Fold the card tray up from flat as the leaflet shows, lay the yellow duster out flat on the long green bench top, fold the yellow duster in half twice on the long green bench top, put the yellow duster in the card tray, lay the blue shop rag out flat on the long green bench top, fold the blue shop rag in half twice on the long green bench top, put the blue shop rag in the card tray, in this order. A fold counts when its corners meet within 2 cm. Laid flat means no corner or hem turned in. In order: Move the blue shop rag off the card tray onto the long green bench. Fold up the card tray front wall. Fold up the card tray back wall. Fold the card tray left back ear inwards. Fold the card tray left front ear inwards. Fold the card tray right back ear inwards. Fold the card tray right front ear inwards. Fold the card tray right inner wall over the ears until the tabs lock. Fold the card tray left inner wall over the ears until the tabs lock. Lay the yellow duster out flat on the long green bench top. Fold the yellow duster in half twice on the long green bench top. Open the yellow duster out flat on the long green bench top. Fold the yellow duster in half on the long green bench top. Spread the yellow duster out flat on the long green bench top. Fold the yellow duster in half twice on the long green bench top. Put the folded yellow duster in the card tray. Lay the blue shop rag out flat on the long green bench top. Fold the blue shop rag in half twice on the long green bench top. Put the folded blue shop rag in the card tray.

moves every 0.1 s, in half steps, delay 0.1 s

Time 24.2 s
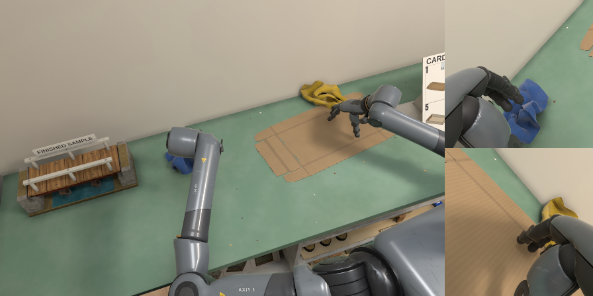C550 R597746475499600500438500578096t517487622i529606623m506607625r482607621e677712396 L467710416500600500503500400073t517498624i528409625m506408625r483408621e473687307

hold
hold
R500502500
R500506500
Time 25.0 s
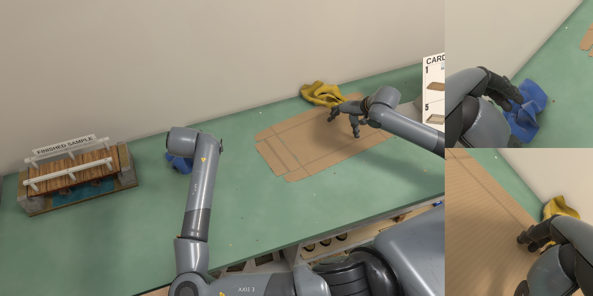C550 R597747475499600500438500578096t517487622i529606623m506607625r482607621e677712395 L467710417500600500503500400073t517498624i528409625m506408625r483408621e473687307

R501508498
R500508500
R500510500
R500508500
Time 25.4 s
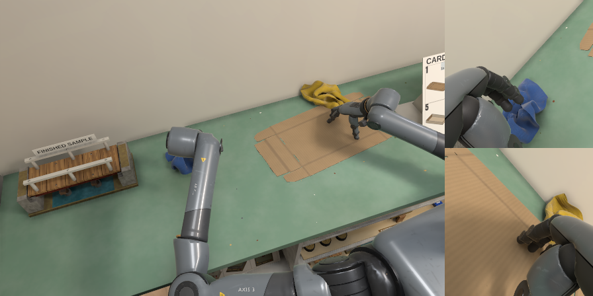C550 R597749475499600500438500578096t517487622i529606623m506607625r482607621e677713395 L467710417500600500503500400073t517498624i528409625m506408625r483408621e473687307

R500508500
R500510500
R500500500500500500500
hold
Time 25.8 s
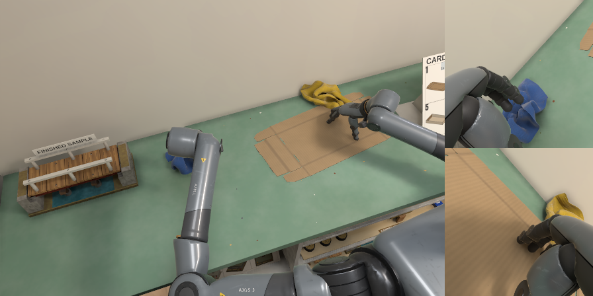C550 R597750475499600501438499578096t517487622i529606623m506607624r482607621e677713395 L467710416500600500503500400073t517498624i528409625m506408625r483408621e473687307

R499500502498500499500
hold
hold
hold
